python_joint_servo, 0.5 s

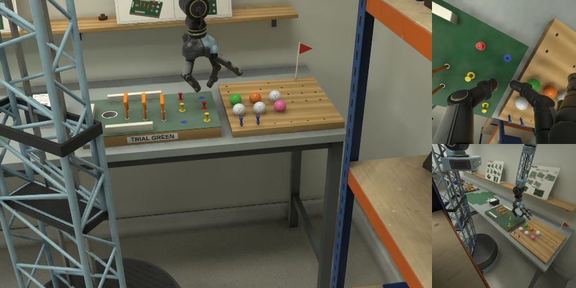R joints 15 72 7 116 26 -14 -10, 552 -64 91, 9 -1 -100, 87 -48 9, 24, tips 0 -25 176, 30 124 157, 0 22 178, -30 125 157. Torso joints 894. Base. Camera -860 -1033 832, 73 48 -50, 53 -85 -3
arm.servo_j([0.253, 1.251, 0.123, 2.026, 0.460, -0.251, -0.166])
arm.gripper.move(0.024)
arm.move_thumb(0.000, -0.025, 0.176)
arm.move_index(0.030, 0.124, 0.157)
arm.move_middle(0.000, 0.022, 0.178)
arm.move_ring(-0.030, 0.125, 0.157)
torso.move(0.894)
base.move(0.000, 0.000, 0.000)

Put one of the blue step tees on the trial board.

arm.servo_j([0.430, 1.243, 0.070, 1.985, 0.397, -0.182, -0.174])
